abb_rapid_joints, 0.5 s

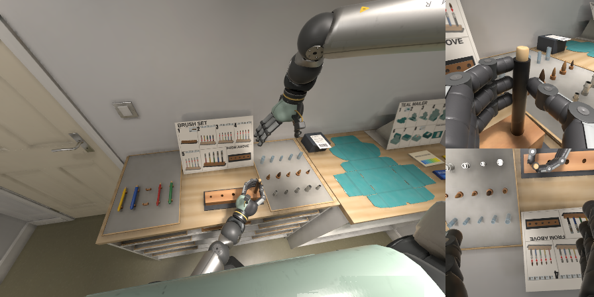R joints -39 140 45 112 -69 32 62, 494 -268 377, 0 0 -100, 0 100 0, 126, tips 0 -75 145, 23 74 147, 0 74 147, -23 74 147. L joints -15 -6 -41 90 -2 8 73, 435 -217 124, 75 -66 0, -66 -75 -3, 12, tips 0 16 144, 23 -14 147, 0 -14 146, -23 -13 146. Torso joints 885. Base. Head -8 48. Camera 132 -13 750, 66 -9 -75, -14 -99 0
T_ROB_R: MoveAbsJ [-38.5,140.0,44.9,111.6,-69.3,31.7,62.1], vmax, fine, tool0;
T_ROB_R: g_MoveTo 126.1;
T_ROB_R: Set_thumb [0.0,-75.3,145.1];
T_ROB_R: Set_index [23.0,73.6,146.7];
T_ROB_R: Set_middle [0.0,73.6,146.7];
T_ROB_R: Set_ring [-23.0,73.6,146.7];
T_ROB_L: MoveAbsJ [-15.5,-6.0,-41.0,89.8,-2.3,7.6,73.4], vmax, fine, tool0;
T_ROB_L: g_MoveTo 12.3;
T_ROB_L: Set_thumb [0.0,16.1,144.3];
T_ROB_L: Set_index [23.0,-14.2,146.8];
T_ROB_L: Set_middle [0.0,-13.8,146.3];
T_ROB_L: Set_ring [-23.0,-13.2,146.2];
Set_torso [885.2];
Set_base [0.0,0.0,0.0];
Set_head [-8.0,48.1];

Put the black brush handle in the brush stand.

T_ROB_L: MoveAbsJ [-15.0,-6.2,-40.7,87.5,-2.5,9.5,73.5], vmax, fine, tool0;
T_ROB_L: g_MoveTo 0.1;
T_ROB_L: Set_thumb [0.0,2.0,138.2];
T_ROB_L: Set_index [23.0,-6.2,143.7];
T_ROB_L: Set_middle [0.0,-4.9,143.2];
T_ROB_L: Set_ring [-23.0,-5.2,143.2];
